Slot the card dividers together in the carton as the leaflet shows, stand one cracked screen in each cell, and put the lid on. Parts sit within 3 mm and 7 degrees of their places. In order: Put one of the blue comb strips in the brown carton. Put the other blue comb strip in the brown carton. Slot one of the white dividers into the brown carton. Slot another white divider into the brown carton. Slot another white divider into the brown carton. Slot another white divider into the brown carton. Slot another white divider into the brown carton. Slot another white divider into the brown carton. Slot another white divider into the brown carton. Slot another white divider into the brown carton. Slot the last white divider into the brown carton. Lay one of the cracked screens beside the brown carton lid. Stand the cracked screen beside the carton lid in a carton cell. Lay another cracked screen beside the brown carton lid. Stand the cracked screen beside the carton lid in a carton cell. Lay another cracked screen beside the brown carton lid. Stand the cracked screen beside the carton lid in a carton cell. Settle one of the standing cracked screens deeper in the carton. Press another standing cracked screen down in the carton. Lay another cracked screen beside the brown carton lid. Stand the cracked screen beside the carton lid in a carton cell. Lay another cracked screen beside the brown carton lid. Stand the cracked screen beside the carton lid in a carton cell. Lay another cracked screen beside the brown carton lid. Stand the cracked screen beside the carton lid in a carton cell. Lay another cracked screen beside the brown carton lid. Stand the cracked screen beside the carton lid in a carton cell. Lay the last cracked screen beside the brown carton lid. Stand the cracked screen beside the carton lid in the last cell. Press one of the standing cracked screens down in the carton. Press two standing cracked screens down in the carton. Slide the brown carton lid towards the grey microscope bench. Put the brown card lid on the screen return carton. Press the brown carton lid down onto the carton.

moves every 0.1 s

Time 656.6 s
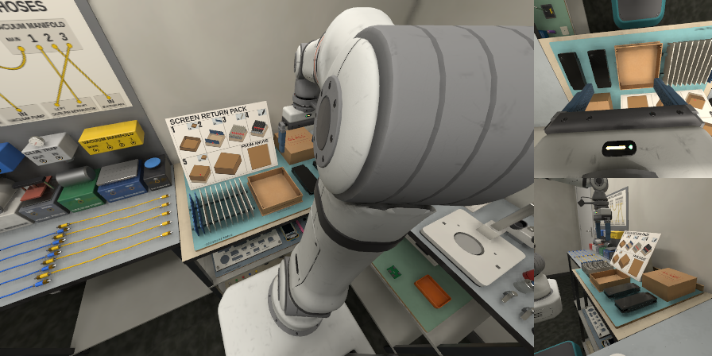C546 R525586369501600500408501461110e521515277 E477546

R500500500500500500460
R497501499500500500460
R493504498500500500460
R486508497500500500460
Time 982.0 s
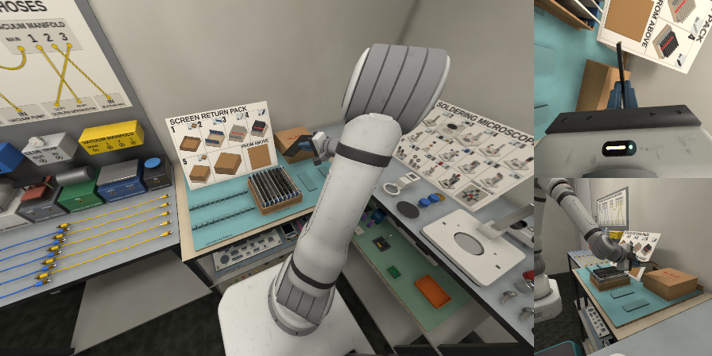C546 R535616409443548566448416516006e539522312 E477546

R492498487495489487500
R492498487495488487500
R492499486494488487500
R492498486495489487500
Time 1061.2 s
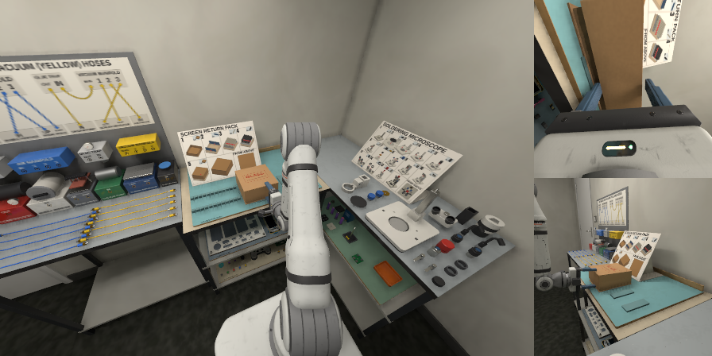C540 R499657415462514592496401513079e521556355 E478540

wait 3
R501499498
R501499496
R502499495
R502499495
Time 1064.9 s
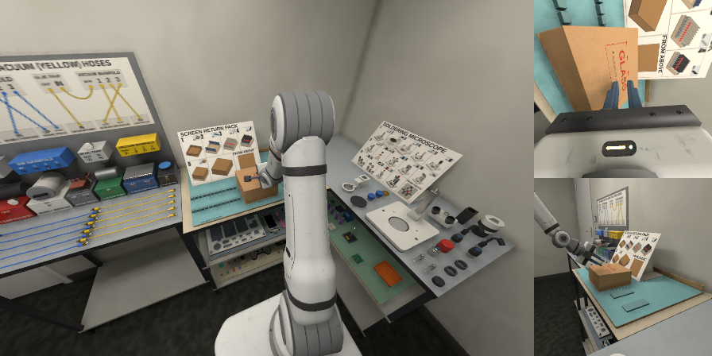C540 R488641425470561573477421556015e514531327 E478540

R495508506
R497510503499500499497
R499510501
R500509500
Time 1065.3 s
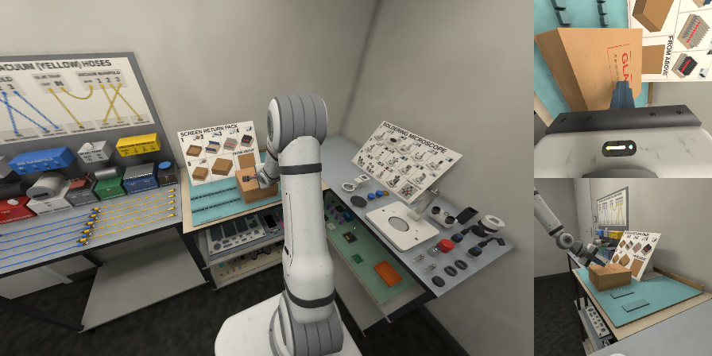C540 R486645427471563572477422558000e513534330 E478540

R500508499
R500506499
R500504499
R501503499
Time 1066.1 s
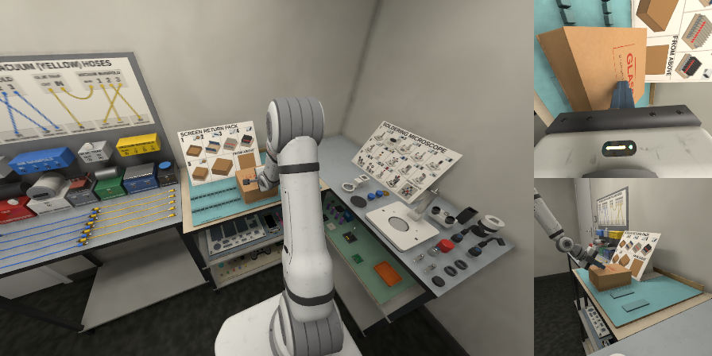C540 R486649426470562572477422558000e513535333 E478540

R501504500
hold
R500502499
hold
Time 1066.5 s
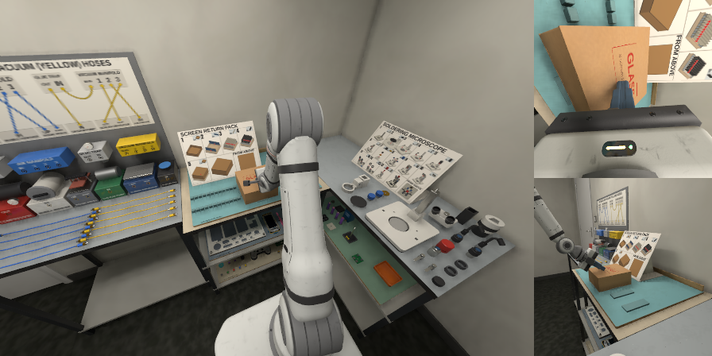C540 R487650426471563572477422558000e513536334 E478540

R500502500
hold
hold
R500502500
R500503500
hold
R500504500
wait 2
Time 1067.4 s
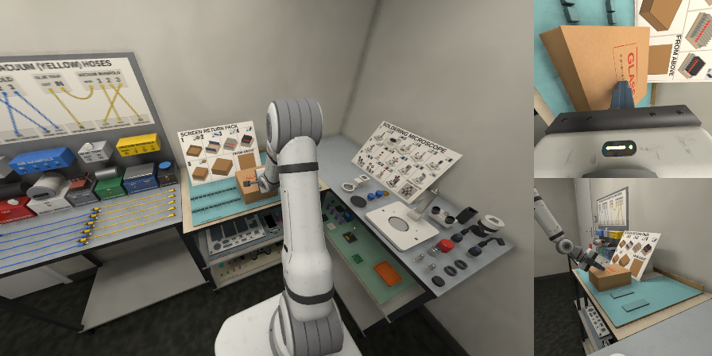C540 R487650426470562573477422557000e513536334 E478540

R501500499
R501494498
R502486497
R502478495
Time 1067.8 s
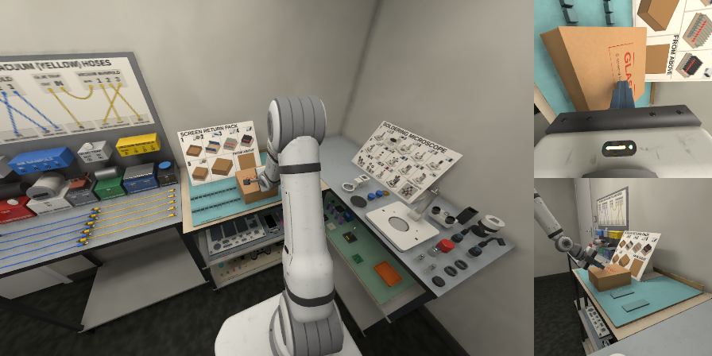C540 R487648425471563572477422558000e513534331 E478540

R503472493
R504469490501500501540
R505466487502500501540
R506465486503500501540
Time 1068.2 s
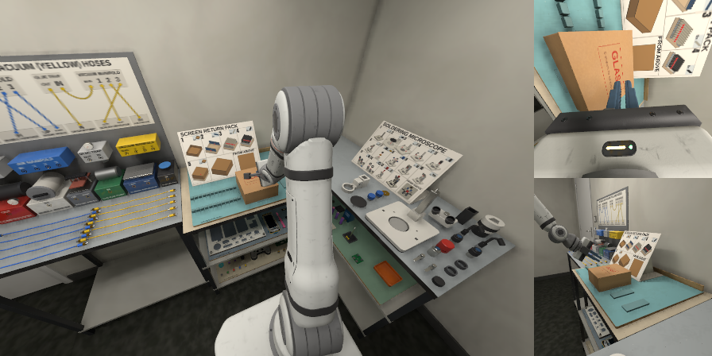C540 R489635422470561573477421557007e515528321 E478540

R506465485503500501540
R506467486502500501540
R505471487502500501540
R503475490502500501540
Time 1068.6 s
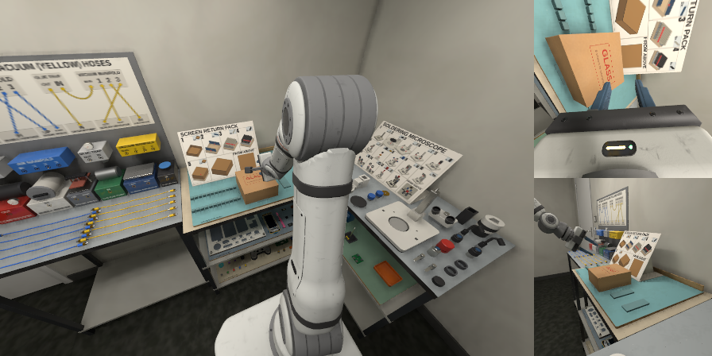C540 R491622416469558575478419554043e518522307 E478540

R502483493501500500540
R502488496500500500540
R501494498500500500540
R500498499500500500540
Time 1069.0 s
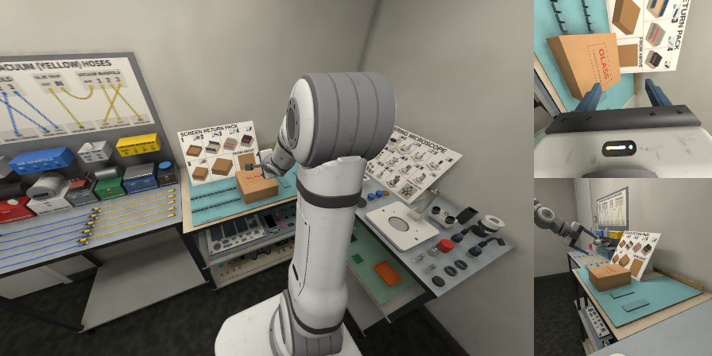C540 R492616414469557576479418553079e519520301 E478540

hold
hold
hold
hold
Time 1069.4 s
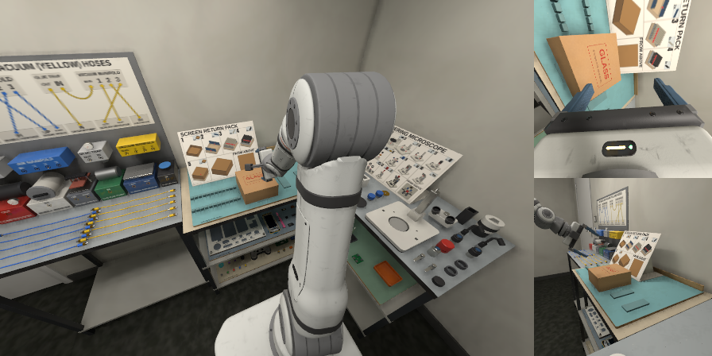C540 R492616413469557576479418553110e519520301 E478540

hold
hold
hold
hold
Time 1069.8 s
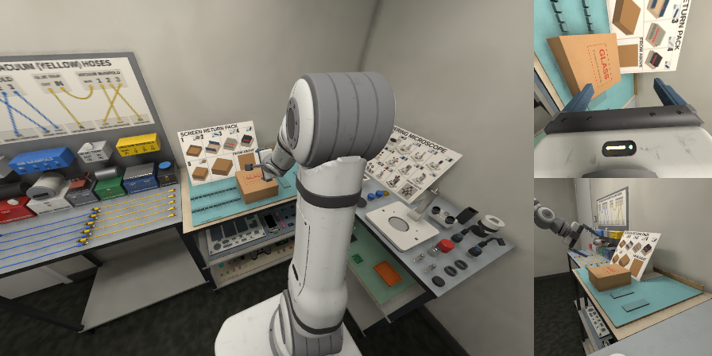C540 R492616413469557576479418553110e519520301 E478540

hold
hold
hold
hold
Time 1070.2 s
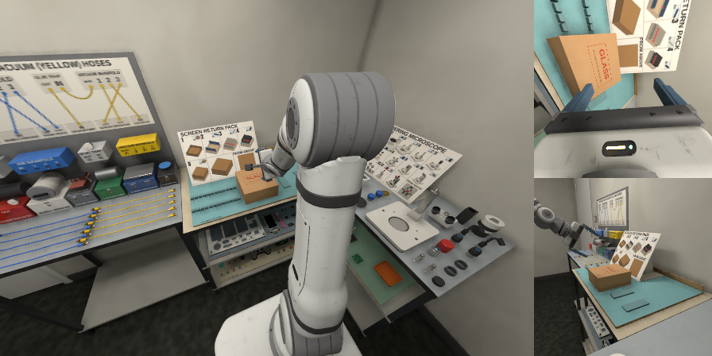C540 R492616413469557576479418553110e519520301 E478540

done
